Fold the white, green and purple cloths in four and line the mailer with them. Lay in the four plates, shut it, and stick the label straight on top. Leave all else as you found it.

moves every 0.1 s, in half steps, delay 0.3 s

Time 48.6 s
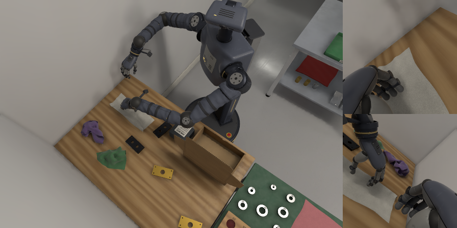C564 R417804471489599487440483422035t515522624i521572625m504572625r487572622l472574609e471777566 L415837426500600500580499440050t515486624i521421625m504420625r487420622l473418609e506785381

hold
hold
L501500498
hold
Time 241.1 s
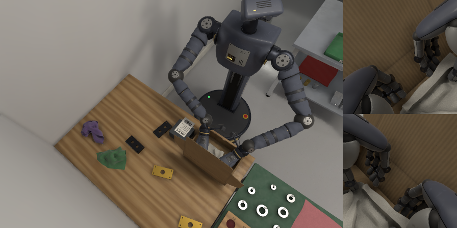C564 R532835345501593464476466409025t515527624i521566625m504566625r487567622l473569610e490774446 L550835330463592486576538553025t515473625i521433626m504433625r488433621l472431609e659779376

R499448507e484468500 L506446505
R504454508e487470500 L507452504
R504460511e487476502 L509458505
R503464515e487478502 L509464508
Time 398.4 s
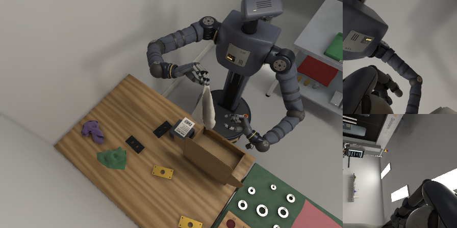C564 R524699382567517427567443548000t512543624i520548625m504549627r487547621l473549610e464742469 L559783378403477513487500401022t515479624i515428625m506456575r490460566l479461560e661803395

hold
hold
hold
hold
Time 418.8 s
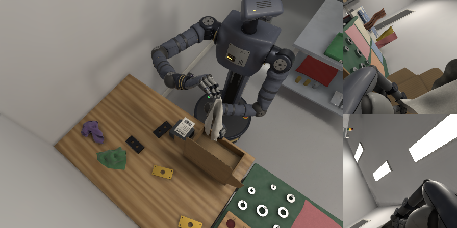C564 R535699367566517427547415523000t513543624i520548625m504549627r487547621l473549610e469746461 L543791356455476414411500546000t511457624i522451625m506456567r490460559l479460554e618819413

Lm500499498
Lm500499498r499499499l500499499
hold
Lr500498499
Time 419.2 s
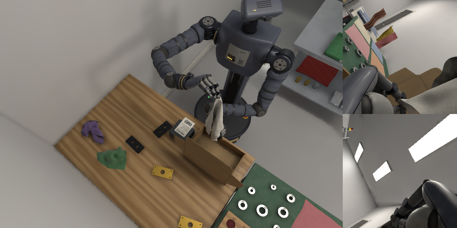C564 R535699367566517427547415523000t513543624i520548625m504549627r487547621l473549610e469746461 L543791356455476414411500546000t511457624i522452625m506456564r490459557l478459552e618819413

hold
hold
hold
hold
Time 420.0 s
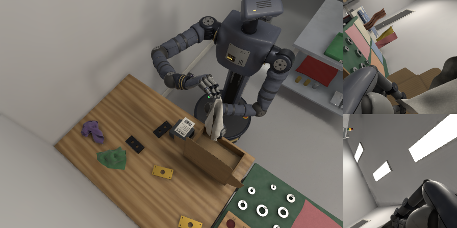C564 R535699367566517427547415523000t513543624i520548625m504549627r487547621l473549610e469746461 L543791356455476414411500546000t511456624i522452625m506455562r490457556l478458551e618819413

R490500505506504492500 L515496497504518495500e548500483
R485502508509504489500 L518494494508526494500e566496477
R484504510509504489500 L521492491509532492500
R481506510509504489500 L521492491506532492500
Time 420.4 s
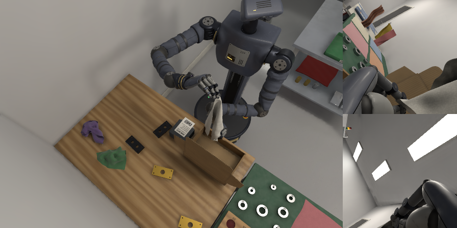C564 R534699368566517427545413520000t513543624i520548625m504549627r487547621l473549610e468747462 L544791355448478417415501553000t511456624i522452625m506455562r490457556l478458551e623820411

R481506510510504488500 L521492491505532491500
R481506510510504488500 L521490491505532491500
R481506510510504488500 L521488491504532493500
R483508511510504488500 L518488491504530493500i497512495
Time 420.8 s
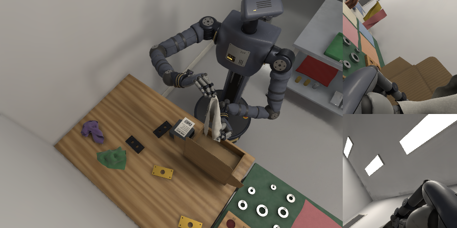C564 R530700370565517426537408512000t513543624i520548625m504549627r487547621l473549610e465749466 L548790354429486431430502571000t510456623i522452625m506455562r490457556l478458551e639817406

R481510510510504488500 L516488493502530491500
R481510510510504488500 L514488493501530493500
R480510512510504488500 L514488493501530493500t509486496i502515494e565444469
R481510513510504488500 L512486492500528494500e560442469
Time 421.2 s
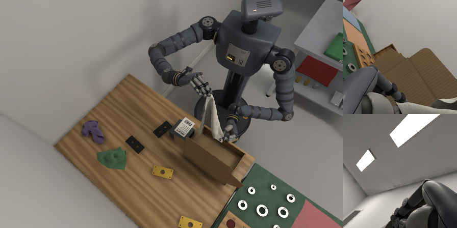C564 R526702372564516425529404504000t513543624i520548625m504549627r487547621l473549610e463752471 L551787353415493449448504585000t507456623i517450625m506455562r490457556l478458551e655809400

R481510513509504486500 L511484493498528493500t509485496
R481510513510504485500 L508486496498528493500i500514494
R480512512512506486500 L505484497497528495500t508485496
R483512514510504488500 L504484495497528495500
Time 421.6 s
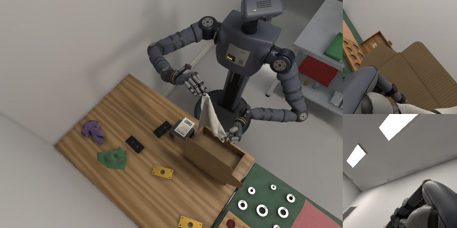C564 R522704375564516425520402496000t513543624i520548625m504549627r487547621l473549610e461755476 L553785352405497468468506595000t508456623i520453624m506455562r490457556l478458551e668798394

R481512516510504488500 L502484494497526495500
R481512516510504488500 L501484496495526496500t511484495
R480514514509504486500 L500482494491528498500
R480516514509504486500 L500482494488530498500
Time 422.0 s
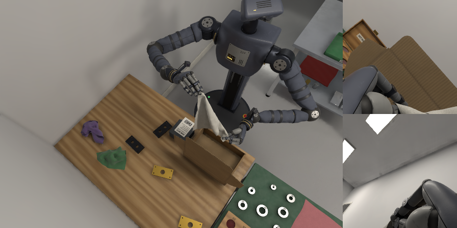C564 R518707378563515424509401488000t513543624i520548625m504549627r487547621l473549610e460758482 L554782352401500488488509599000t505456624i517453624m506455562r490457556l478458551e676787391

R479518516512504486500 L498480496486532498500
R477518518512504486500 L498478499486532498500
R476518519509504486500 L496476499484532497500
R477520518509504486500 L495474496481532497500
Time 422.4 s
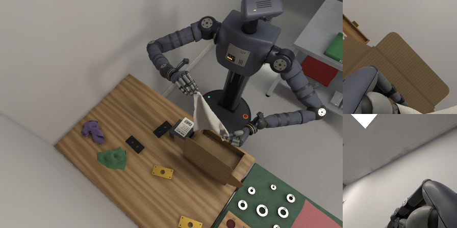C564 R513710381562515423499402480000t513543624i520548625m504549627r487547621l473549610e459762488 L553778352401501510510517598000t505455623i517453624m506455562r490457556l478458551e680782390

R477522515512504486500 L497476495481530497500
R478522513512504486500 L497478497481528497500
R480522514510504485500 L496474499480528499500
R481524516510504485500 L494470500480526499500
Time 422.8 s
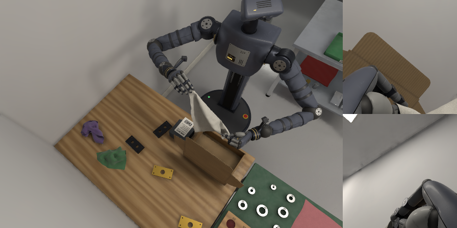C564 R508715385561514422488405473000t513543624i520548625m504549627r487547621l473549610e458766495 L553773352406506532533529590000t505455623i517453624m506455562r490457556l478458551e674793395

R483524514510506485500 L494468500480522499500
R484524513510504485500 L496470502479518498500
R488526511511504483500 L496470502480514496500
R491526508511504483500 L496468502481510497500
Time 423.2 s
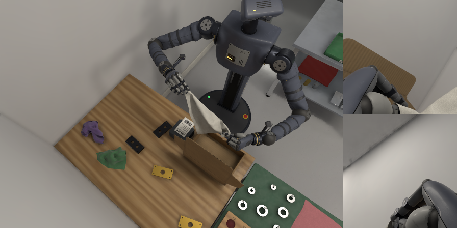C564 R504720388560514421476409466000t512543624i520548625m504549627r487547621l473549610e459771501 L552767352413513548549541577000t505455623i517453624m506455562r490457556l478458551e665798393

R491526508511504483500 L495466503483506496500
R492526509511504483500 L493464505481502495500
R495528509513506482500 L493462505481498492500
R497528510514506480500 L494460508481496492500
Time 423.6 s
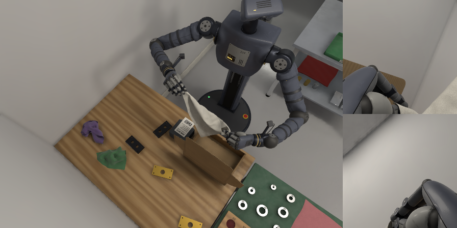C564 R502725390559513420464416460000t512543624i520548625m504549627r487547621l473549610e461776505 L551760353418522552556550566000t505455623i517453624m506455562r490457556l478458551e661795387

R495530509514506480500 L492460509482492490500
R495532506513504482500 L490458512482490487500
R496532507514504480500 L486456514480488486500e522432471
R498534509512506479500 L484454513480486486500
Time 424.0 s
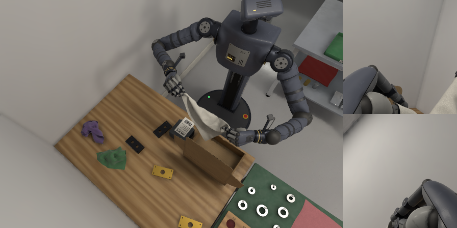C564 R500732392557512419451426454000t512543624i520548625m504549627r487547621l473549610e463782508 L549753354418535546557556560000t505455623i517454624m506455562r490457556l478458551e663787382

R499534510512506479500 L484454513479482485500
R501534508515506479500 L486454514478480486500
R502534507515506479500 L486454514478480486500
R500534506512504479500 L486456514479478485500
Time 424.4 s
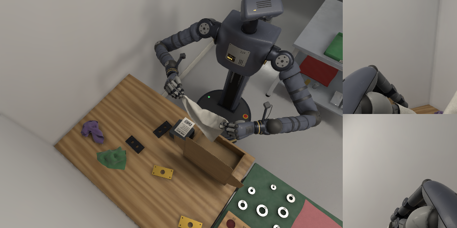C564 R500739393556511418439439450000t512543624i520548625m504549627r487547621l473549610e467789511 L546744356419549531557558558000t505455623i518454624m506455562r490457556l478458551e666773376

R500526503509504484500 L488466508483482489500
R502516501506502490500 L492478504490488494500
L496490502
hold
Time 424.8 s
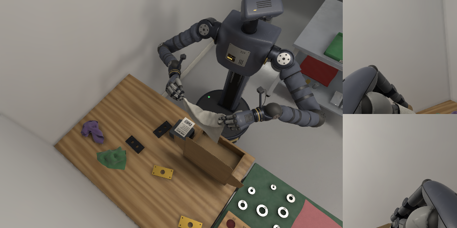C564 R500746395555510417429454447000t512543624i520548625m504549627r487547621l473549610e472794513 L543735358421560511555562556000t505455623i518454624m506455562r490457556l478458551e662765372

R500500500
hold
hold
hold
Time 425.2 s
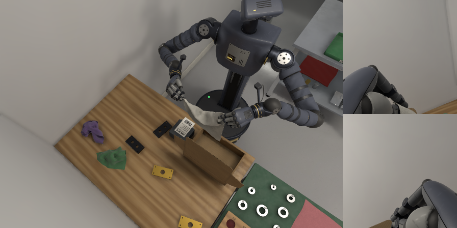C564 R500746395555511417428456447000t512543624i520548625m504549627r487547621l473549610e472795513 L543734358421561508554562557000t505455623i518454624m506455562r490457556l478458551e661764371

hold
R502504501501502498500e499498502 L499496502497498497500
R502510501504502495500e503504503 L496490505494494495500
R503520503508502488500e510514503 L488480508489488491500
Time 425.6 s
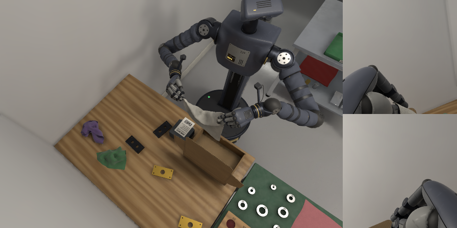C564 R500746395555511417428456447000t512543624i520548625m504549627r487547621l473549610e472795513 L543734358421561508554562557000t505455623i518454624m506455562r490457556l478458551e661765371

R503526505509504484500e515520504 L481472510483484486500
R503530505510504482500e519522505 L477468515482482485500
R503534505511504481500e520522507 L477466518482480485500
R505534507511504481500 L479466516480480483500
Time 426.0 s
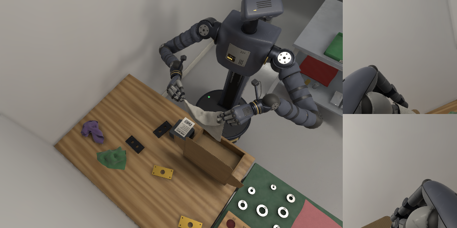C564 R501750395553510416423464447000t512543624i520548625m504549627r487547621l473549610e474797514 L541730359425567497554563556000t505455623i518454624m506455562r490457556l478458551e655761368

R506534505511504481500 L480466514480480483500
R505532504511504481500 L480466514480480483500
R505532504511504481500 L478466513479480485500
R503532505513504482500 L477468512480482486500
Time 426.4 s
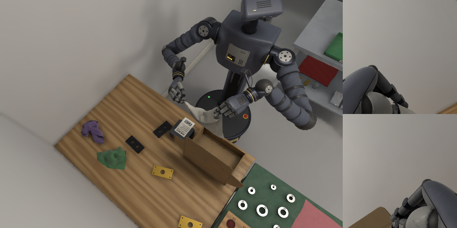C564 R501758396552509415418480447000t512543624i520548625m504549627r487547621l473549610e478802515 L536723362436573477553565554000t505455623i518454624m506455562r490457556l478458551e642753364

R503532505511504483500 L480472512483482486500
R503522505508502488500 L487478510486486488500
R503514503505502491500 L492486506491492492500
R502506501 L496494502
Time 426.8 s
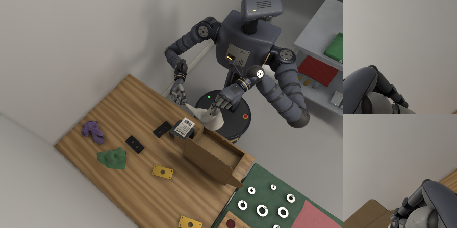C564 R502765397551509414414496449000t512543624i520548625m504549627r487547621l473549610e482806516 L532717364448575458553566553000t505455623i518454624m506455562r490457556l478458551e629742363

hold
L500500500
hold
R500500500
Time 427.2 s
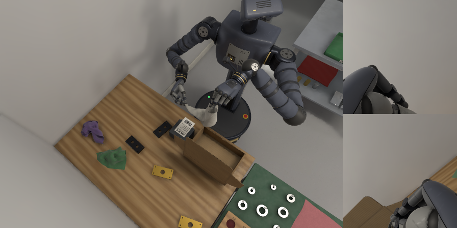C564 R502766398551509414414500449000t512543624i520548625m504549627r487547621l473549610e484807517 L531715364452574453553567552000t505455623i518454624m506455562r490457556l478458551e626739363

hold
hold
hold
hold
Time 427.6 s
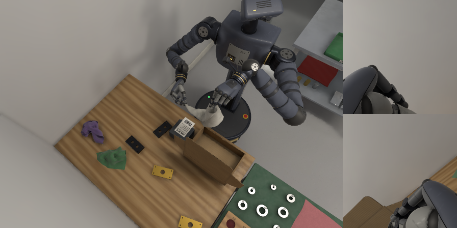C564 R502766398551509414414500449000t512543624i520548625m504549627r487547621l473549610e484807517 L531715364452574453553567552000t505455623i518454624m506455562r490457556l478458551e626739363

hold
hold
hold
hold
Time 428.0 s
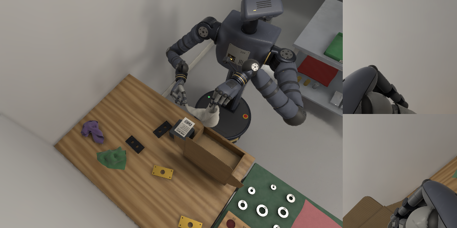C564 R502767398551509414414500449000t512543624i520548625m504549627r487547621l473549610e484807517 L531715364452574453553567552000t505455623i518454624m506455562r490457556l478458551e626739363

hold
hold
hold
hold
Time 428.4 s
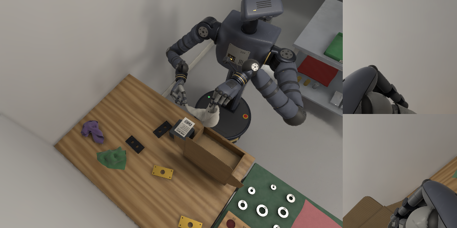C564 R502766397551509414414500449000t512543624i520548625m504549627r487547621l473549610e484807517 L531715364452574453553567552000t505455623i518454624m506455562r490457556l478458551e626739363

hold
hold
hold
hold
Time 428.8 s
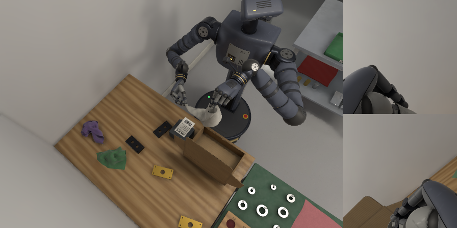C564 R502766398551509414414500449000t512543624i520548625m504549627r487547621l473549610e484807517 L531715364452574453553567552000t505455623i518454624m506455562r490457556l478458551e626739363

hold
hold
hold
hold
hold
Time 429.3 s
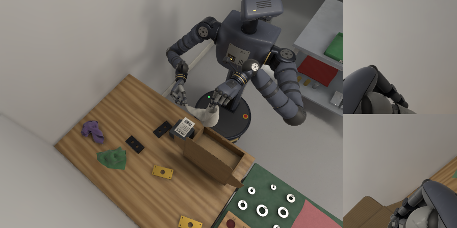C564 R502766398551509414414500449000t512543624i520548625m504549627r487547621l473549610e484807517 L531715364452574453553567552000t505455623i518454624m506455562r490457556l478458551e626739363

hold
hold
hold
hold
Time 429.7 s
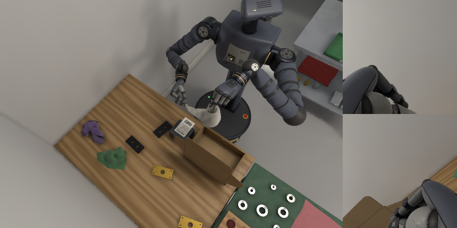C564 R502766398551509414414500449000t512543624i520548625m504549627r487547621l473549610e484807517 L531715364452574453553567552000t505455623i518454624m506455562r490457556l478458551e626739363

hold
hold
hold
hold
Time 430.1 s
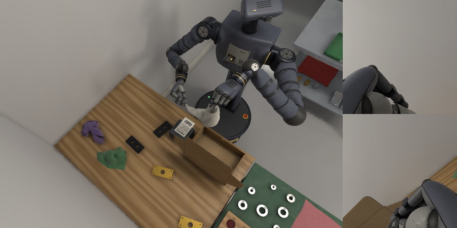C564 R502766398551509414414500449000t512543624i520548625m504549627r487547621l473549610e484807517 L531715364452574453553567552000t505455623i518454624m506455562r490457556l478458551e626739363

hold
hold
hold
hold
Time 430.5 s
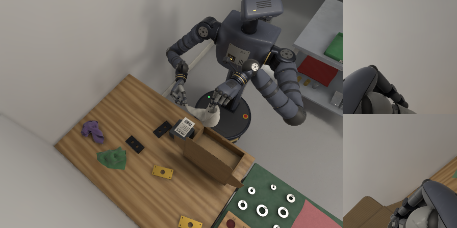C564 R502766398551509414414500449000t512543624i520548625m504549627r487547621l473549610e484807517 L531715364452574453553567552000t505455623i518454624m506455562r490457556l478458551e626739363

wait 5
Rt504517493i500493497
Rt503504499i501508502m501489490r501497498l500499499
Rt501481503i501531505m502485474r503488485l505493494
Rt500461502i498547502m503489457r504486464l511486477
Rt499454499i496548497m502500457r502494456l508488462
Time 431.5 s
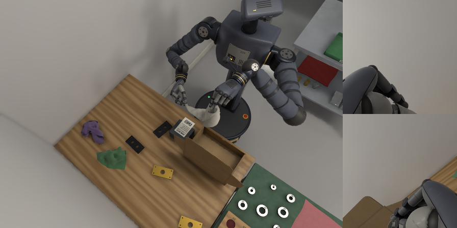C564 R502766398551509414414500449000t513543624i521548625m504549627r487547621l473549610e484807517 L531715364452574453553567552000t505455623i518454624m506455562r490457556l478458551e626739363

Rt501469497i495528495r500504466l500499460
Rt502480496i496513496
Rt500490497m500502498r499503496l499503492
Rr499502498l499501498
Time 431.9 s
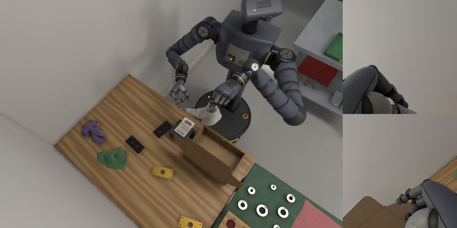C564 R502766398551509414414500449053t514501626i518598626m507540579r492534576l481534577e484807517 L531715364452574453553567552000t505455623i518454624m506455562r490457556l478458551e626739363

Rr499502498
Rl500501499
hold
hold
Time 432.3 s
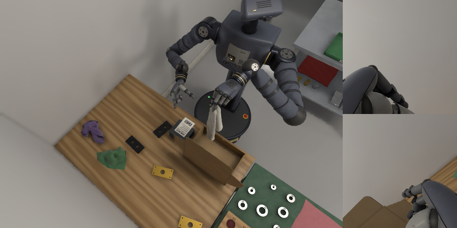C564 R502766398551509414414500449071t515488623i515605624m507544575r490539567l479538561e484807517 L531715364452574453553567552000t505455623i518454624m506455562r490457556l478458551e626739363

hold
hold
hold
hold
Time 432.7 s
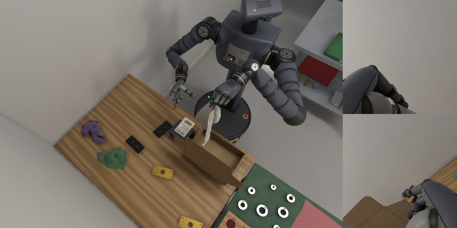C564 R502766398551509414414500449072t515487623i515605624m507544575r490540566l479539560e484807517 L531715364452574453553567552000t505455623i518454624m506455562r490457556l478458551e626739363

hold
hold
hold
hold
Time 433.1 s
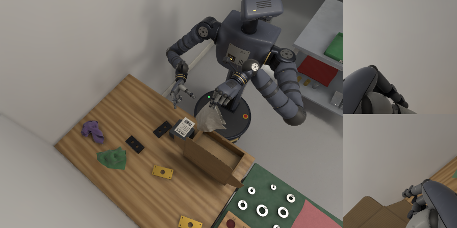C564 R502766398551509414414500449072t515487623i515605624m507544575r490540566l479539560e484807517 L531715364452574453553567552000t505455623i518454624m506455562r490457556l478458551e626739363

hold
hold
hold
hold
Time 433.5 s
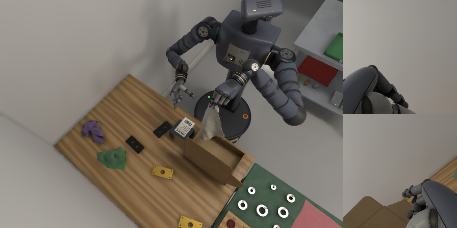C564 R502766398551509414414500449072t515487623i515605624m507544575r490540566l479539560e484807517 L531715364452574453553567552000t505455623i518454624m506455562r490457556l478458551e626739363

hold
hold
hold
hold
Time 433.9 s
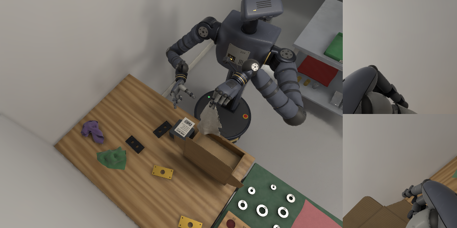C564 R502766398551509414414500449072t515487623i515605624m507544575r490540566l479539560e484807517 L531715364452574453553567552000t505455623i518454624m506455562r490457556l478458551e626739363

hold
hold
hold
hold
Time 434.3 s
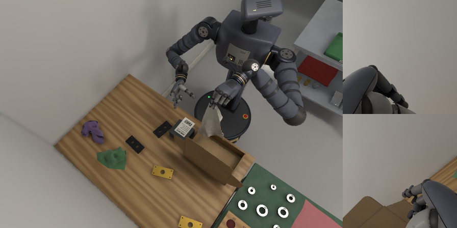C564 R502766398551509414414500449072t515487623i515605624m507544575r490540566l479539560e484807517 L531715364452574453553567552000t505455623i518454624m506455562r490457556l478458551e626739363

hold
hold
hold
hold
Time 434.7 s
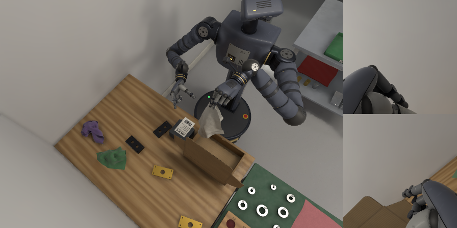C564 R502766398551509414414500449072t515487623i515605624m507544575r490540566l479539560e484807517 L531715364452574453553567552000t505455623i518454624m506455562r490457556l478458551e626739363

hold
hold
hold
hold
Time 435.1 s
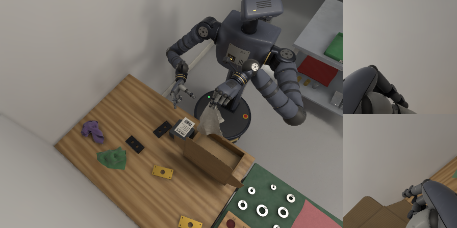C564 R502766398551509414414500449072t515487623i515605624m507544575r490540566l479539560e484807517 L531715364452574453553567552000t505455623i518454624m506455562r490457556l478458551e626739363

hold
hold
hold
hold
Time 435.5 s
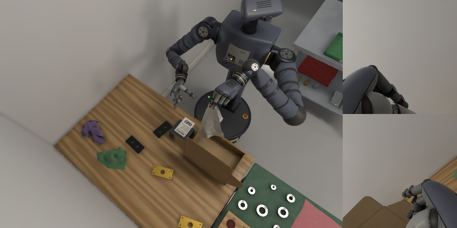C564 R502766398551509414414500449072t515487623i515605624m507544575r490540566l479539560e484807517 L531715364452574453553567552000t505455623i518454624m506455562r490457556l478458551e626739363

hold
hold
hold
hold
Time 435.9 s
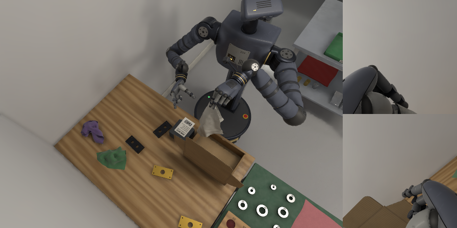C564 R502766398551509414414500449072t515487623i515605624m507544575r490540566l479539560e484807517 L531715364452574453553567552000t505455623i518454624m506455562r490457556l478458551e626739363

hold
hold
hold
hold
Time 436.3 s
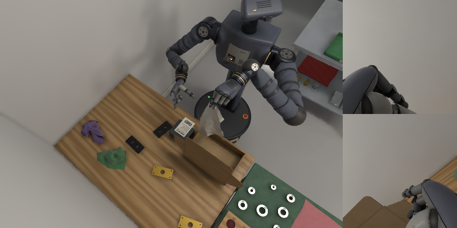C564 R502766398551509414414500449072t515487623i515605624m507544575r490540566l479539560e484807517 L531715364452574453553567552000t505455623i518454624m506455562r490457556l478458551e626739363

hold
hold
hold
hold
